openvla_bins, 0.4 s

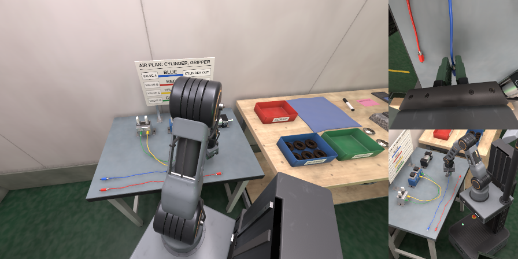R 75 133 787, 7 67 74, -49 -62 61, 13. Base. Head -65 46. Camera 722, 0 -70 -72

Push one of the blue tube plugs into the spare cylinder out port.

133 102 144 127 90 89 0 128 128 128 128 128
